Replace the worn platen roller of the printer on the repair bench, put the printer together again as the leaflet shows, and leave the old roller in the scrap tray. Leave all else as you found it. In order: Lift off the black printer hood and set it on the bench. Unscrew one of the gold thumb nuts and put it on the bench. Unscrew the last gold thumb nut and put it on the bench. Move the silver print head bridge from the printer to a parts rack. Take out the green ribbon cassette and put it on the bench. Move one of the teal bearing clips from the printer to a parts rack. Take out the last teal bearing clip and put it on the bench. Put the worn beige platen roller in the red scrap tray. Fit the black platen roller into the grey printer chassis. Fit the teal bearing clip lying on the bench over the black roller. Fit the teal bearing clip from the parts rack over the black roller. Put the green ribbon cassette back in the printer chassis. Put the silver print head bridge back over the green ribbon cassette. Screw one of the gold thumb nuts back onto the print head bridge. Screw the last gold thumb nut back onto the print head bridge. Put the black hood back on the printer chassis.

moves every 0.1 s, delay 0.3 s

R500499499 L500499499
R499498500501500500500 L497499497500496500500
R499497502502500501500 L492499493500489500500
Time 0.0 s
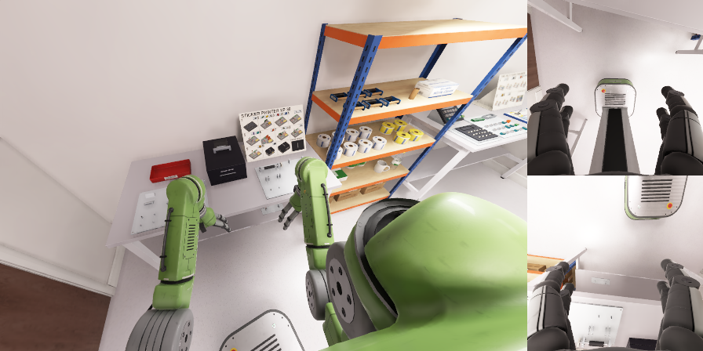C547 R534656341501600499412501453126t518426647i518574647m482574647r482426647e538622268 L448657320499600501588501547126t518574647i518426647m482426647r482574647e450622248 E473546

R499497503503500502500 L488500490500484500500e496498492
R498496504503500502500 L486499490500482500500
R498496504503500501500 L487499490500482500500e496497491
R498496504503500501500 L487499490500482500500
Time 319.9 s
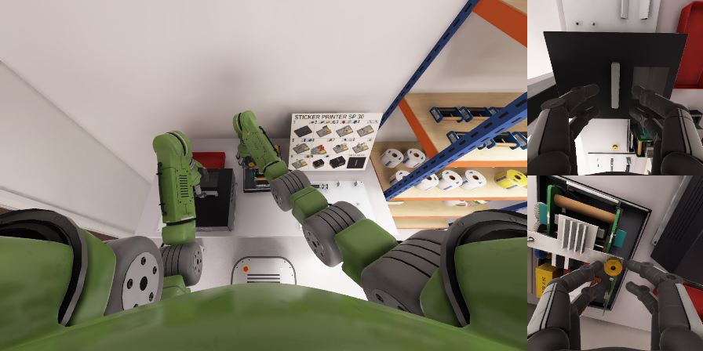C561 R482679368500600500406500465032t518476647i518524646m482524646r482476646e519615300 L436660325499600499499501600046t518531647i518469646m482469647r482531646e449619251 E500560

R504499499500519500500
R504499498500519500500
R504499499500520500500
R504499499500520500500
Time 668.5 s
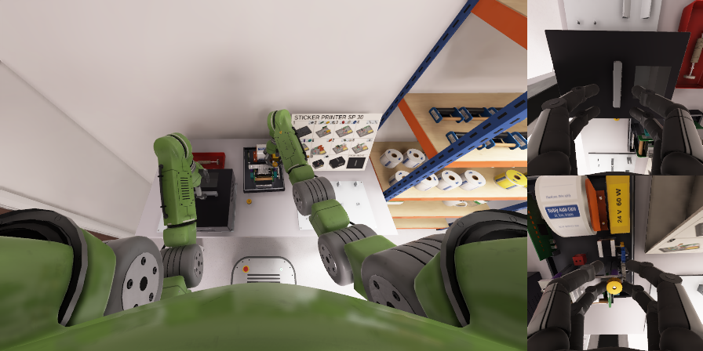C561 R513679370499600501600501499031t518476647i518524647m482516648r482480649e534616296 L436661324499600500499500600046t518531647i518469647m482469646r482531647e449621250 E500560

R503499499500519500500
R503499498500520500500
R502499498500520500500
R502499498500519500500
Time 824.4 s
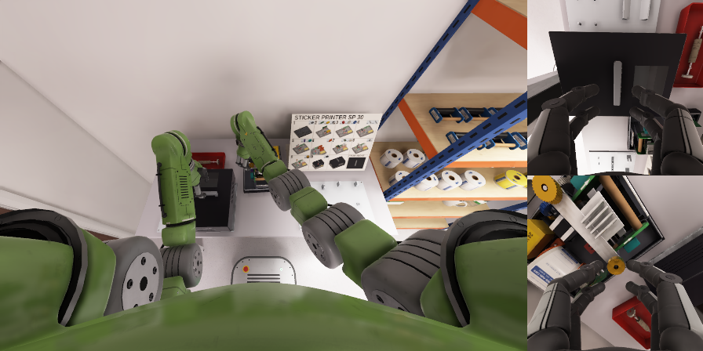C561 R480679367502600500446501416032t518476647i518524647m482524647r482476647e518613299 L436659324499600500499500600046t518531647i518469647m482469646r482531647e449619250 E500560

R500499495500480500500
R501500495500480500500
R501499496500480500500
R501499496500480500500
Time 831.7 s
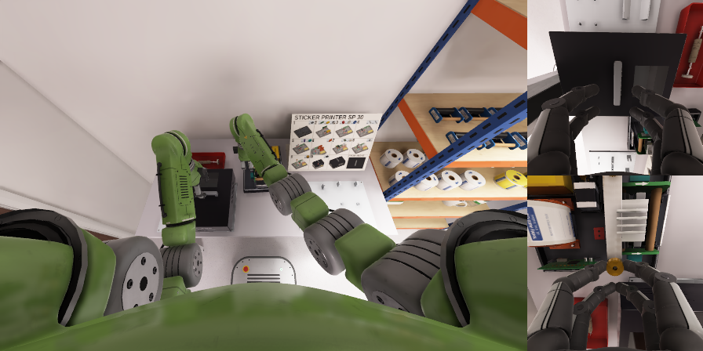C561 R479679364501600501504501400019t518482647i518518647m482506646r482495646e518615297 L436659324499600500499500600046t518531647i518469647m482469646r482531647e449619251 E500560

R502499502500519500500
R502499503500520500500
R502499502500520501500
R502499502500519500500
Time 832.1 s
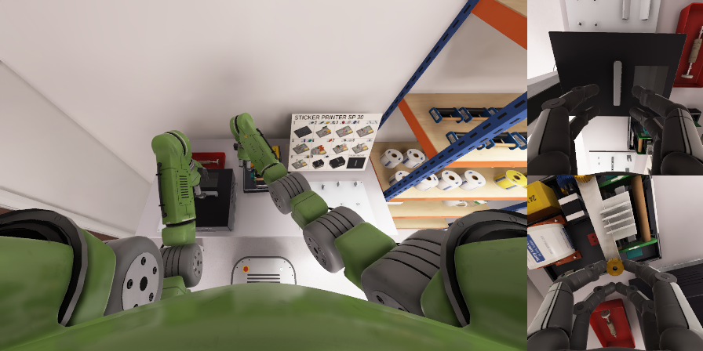C561 R480679365502600501476501403019t518483647i518518647m482506646r482495646e518615298 L436659324499600500499500600046t518531647i518469647m482469646r482531647e449619251 E500560

R503499502500519500500
R503499502501519500500
R503499502501519500500
R503499502500519500500
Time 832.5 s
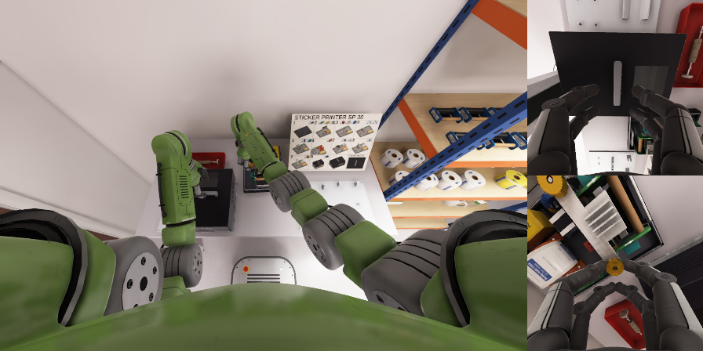C561 R480679367501600500449501414019t518483647i518518647m482506646r482495646e518614299 L436659324499600500499500600046t518531647i518469647m482469646r482531647e449619251 E500560

R504498502500520500500
R504498502500520500500
R504498502501519500500
R504498501501519500500
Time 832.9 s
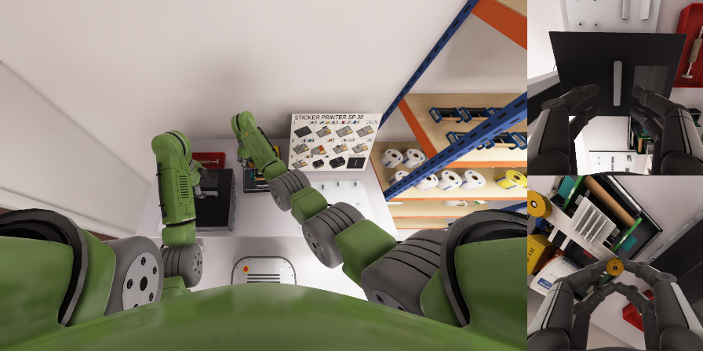C561 R481679368502600500428501431019t518483647i518518647m482506646r482495646e518614300 L436659324499600500499500600046t518531647i518469647m482469646r482531647e449619251 E500560

R504498501501520500500
R504498501500520500500
R504498501500519500500
R504498501500519500500
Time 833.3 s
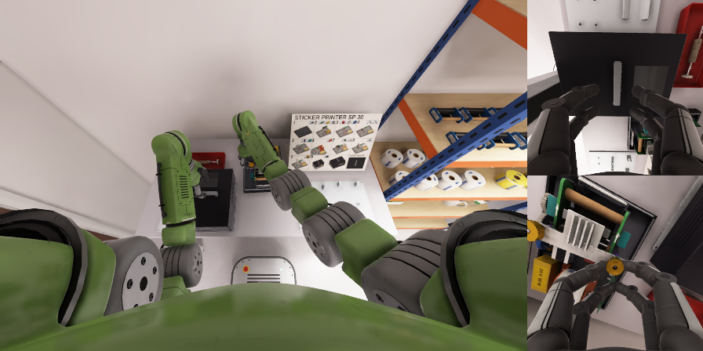C561 R482679368501600500411501454019t519483647i518518647m482506646r482495646e519614300 L436659324499600500499500600046t518531647i518469647m482469646r482531647e449619251 E500560

R505498500500520500500
R505498500500520501500
R505499500501519501500
R505499500501519500500
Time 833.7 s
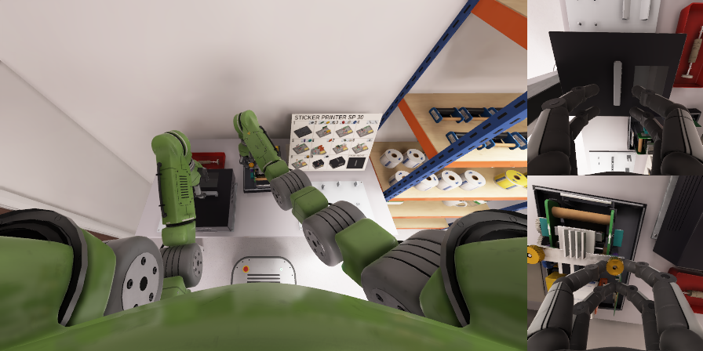C561 R483679369502600499402501480019t519482647i518518647m482506646r482495646e519614300 L436659324499600500499500600046t518531647i518469647m482469646r482531647e449619251 E500560

R504499500500519500500
R504499500500520500500
R504499499500520500500
R505499499500519500500
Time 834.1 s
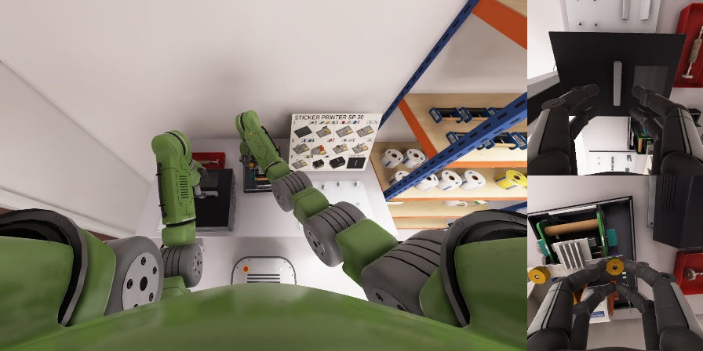C561 R484679369501600499400501508019t519483647i518518647m482506646r482495646e520616300 L436659324499600500499500600046t518531647i518469647m482469646r482531647e449619251 E500560

R505499498500519500500
R505499498500520500500
R505499498500520500500
R504499498500515500500
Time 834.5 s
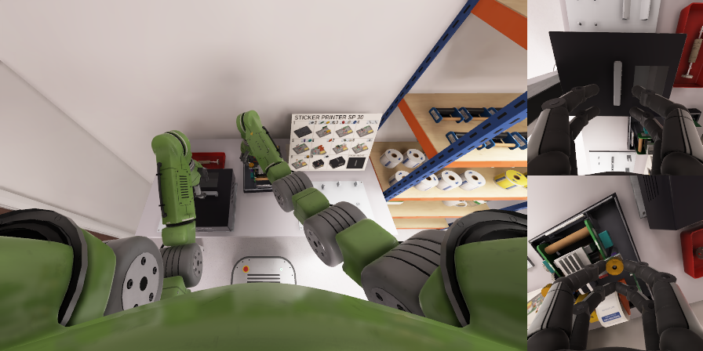C561 R485679369500600499407501536019t519482647i518518647m482506646r482495646e521616300 L436659324499600500499500600046t518531647i518469647m482469646r482531647e449619251 E500560

hold
R502499500501502500500
hold
R502499499500500500500
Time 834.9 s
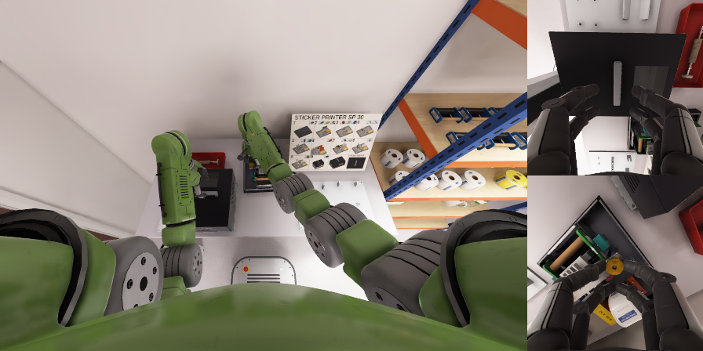C561 R487679368500600499419501559019t519482647i518518647m482506646r482495646e521617299 L436659324499600500499500600046t518531647i518469647m482469646r482531647e449619251 E500560

R501499499 L501497499
hold
hold
hold
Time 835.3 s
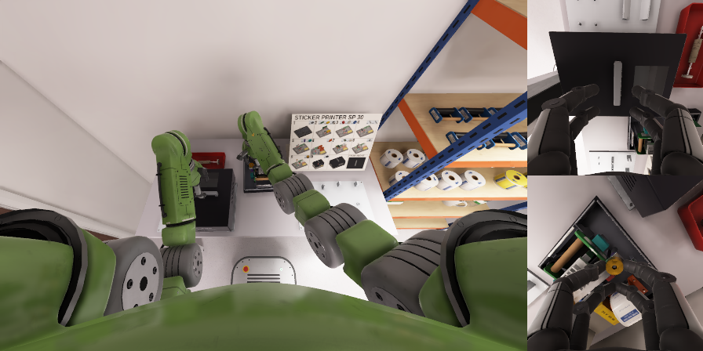C561 R487679368500600499420501560019t519482647i518517647m482506646r482495646e521617299 L436659324499600500499500600046t518531647i518469647m482469646r482531647e449619251 E500560

L501497499
hold
hold
L502499499
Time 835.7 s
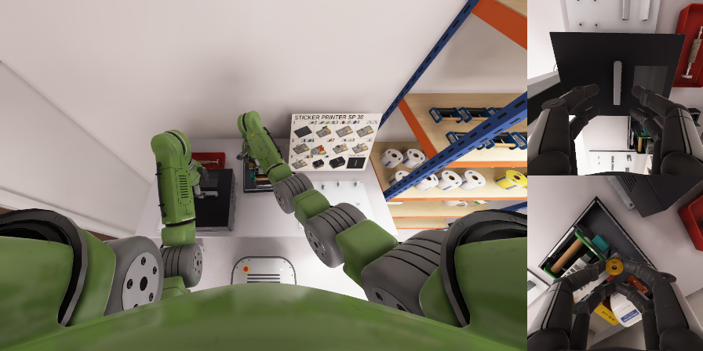C561 R486679368500600499420501560019t519482647i518517647m482506646r482495646e521617299 L436658324499600500499500600046t518531647i518469647m482469646r482531647e449619251 E500560

Rt500506498i500491497m500493497r500507497
R502499499t500502499i500497499m500498499r500502499
Rt500499500i500501500m500501500r500499500
Rt500499500i500501500m500501500r500499500
R502499499500498500500t500498500i500501500m500502500r500498500
R501499500500491500500t500497500i500502500m500502500r500498500
R499500500500484500500t500494500i500506500m500508500r500492500
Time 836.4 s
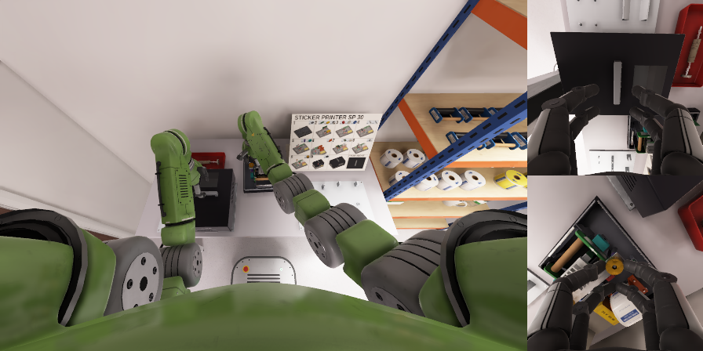C561 R487679368500600499420501560022t519481647i518519647m482507646r482493646e521617299 L436658324499600500499500600046t518531647i518469647m482469646r482531647e449619251 E500560

R498500500500480500500i500508500m500514501r500485501
R498500500500480500500t500498500i500505500m500513501
R498499500500480500500t500501500i500500499
R498498500500479501500m500504500r500496500
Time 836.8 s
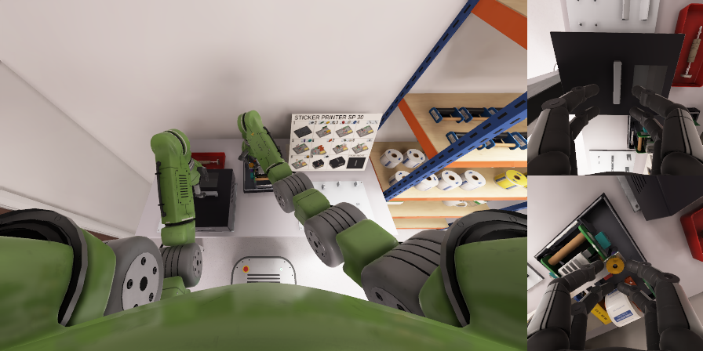C561 R486679368501600499412501547031t519476647i518523647m482512646r482488646e521617299 L436658324499600500499500600046t518531647i518469647m482469646r482531647e449619251 E500560

R498498499500479501500i500498500
R498499499500480500500
R497500499500480500500
R497499499500480500500
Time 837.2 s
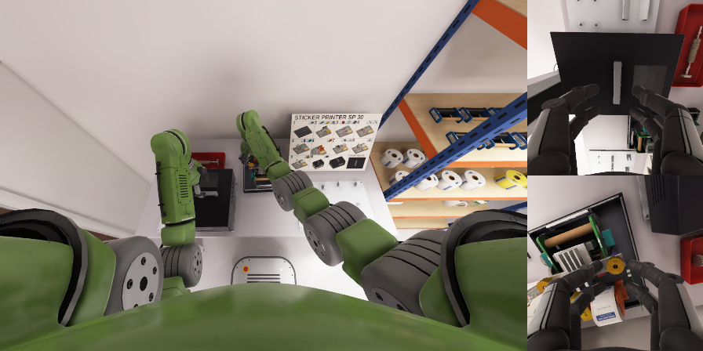C561 R485679369500600499402501520033t519476647i518525646m482523647r482477647e520615300 L436658324499600500499500600046t518531647i518469647m482469646r482531647e449619251 E500560

R498499498500480500500
R499499498501480500500
R498499498501479500500
R498499498500479500500
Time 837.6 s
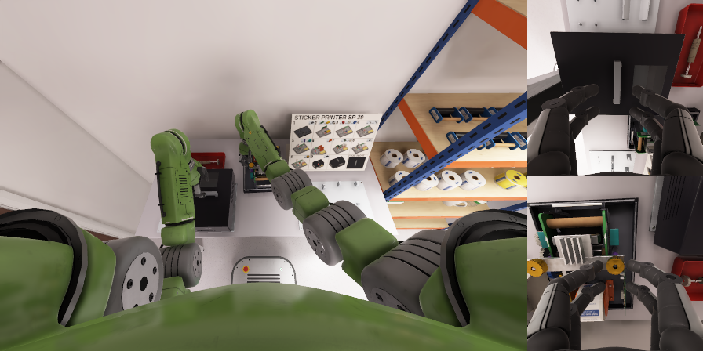C561 R483679369501600499400501491032t519476647i518524647m482524647r482477647e519614300 L436658324499600500499500600046t518531647i518469647m482469646r482531647e449619251 E500560

R498498498500480500500
R498499497500480500500
R498499497500480500500
R498499497500480500500
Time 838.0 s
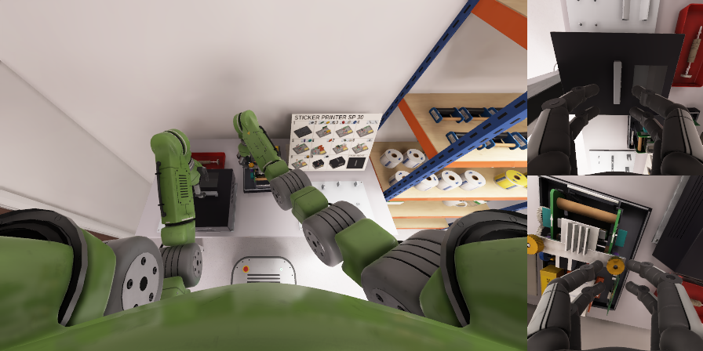C561 R482679369501600499408501462032t519476647i518524647m482524647r482476647e519614300 L436658324499600500499500600046t518531647i518469647m482469646r482531647e449619251 E500560

R499499497500480500500
R499499497500480500500
R499499497500480500500
R499500496500480500500
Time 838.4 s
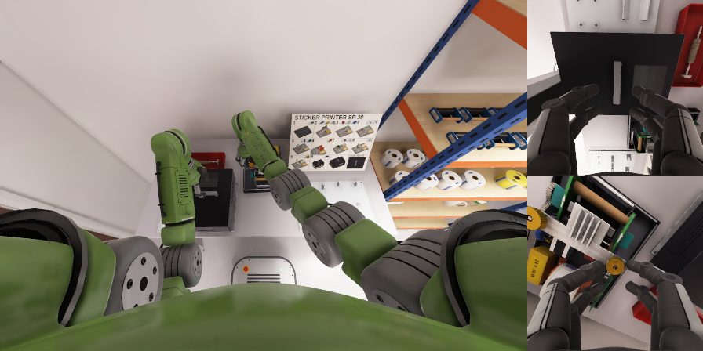C561 R481679368501600500422501437032t519476647i518524647m482524647r482476647e518614300 L436658324499600500499500600046t518531647i518469647m482469646r482531647e449619251 E500560

R499500495500480500500
R499499495500480501500
R499498496500480501500
R500499496500480500500
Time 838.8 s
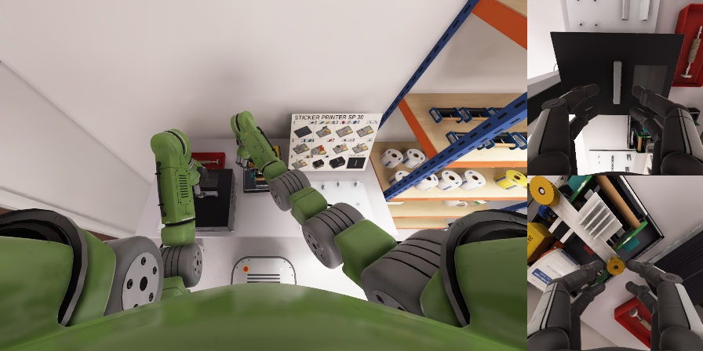C561 R480679367502600500443501418032t519476647i518524647m482524647r482476647e518613299 L436658324499600500499500600046t518531647i518469647m482469646r482531647e449619251 E500560

R500500496500480500500
R500500496500480500500
R501499496500480500500
R501499495500479500500
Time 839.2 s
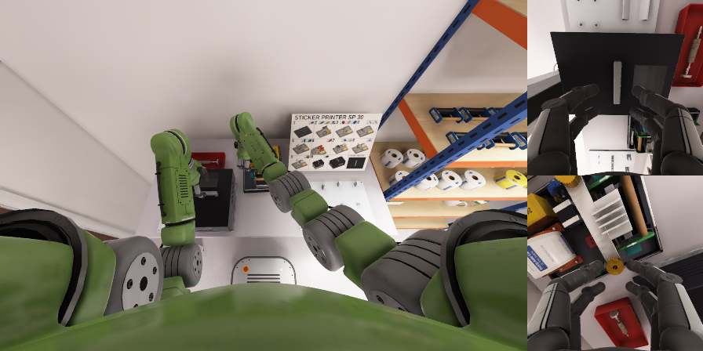C561 R479679366501600500469501405032t519476647i518524647m482524647r482476647e518614298 L436658324499600500499500600046t518531647i518469647m482469646r482531647e449619251 E500560

R501499495500479500500
R501499496500480500500
R502500496500480500500
R502499496501480500500
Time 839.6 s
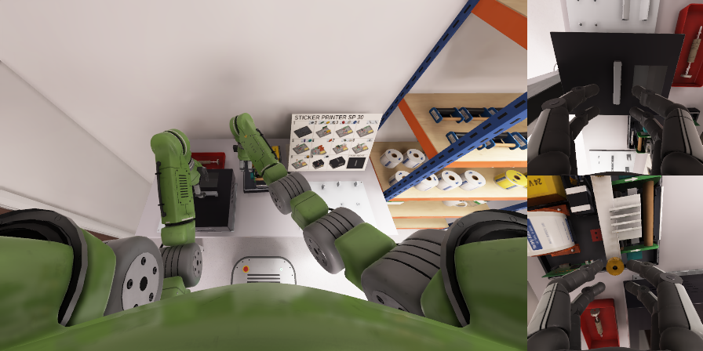C561 R479679364501600500499500400032t519476647i518524647m482524647r482476647e518614297 L436658324499600500499500600046t518531647i518469647m482469646r482531647e449619251 E500560

R502500496501480500500
R502500496500480500500
R502499496500480500500
R503499495500480500500
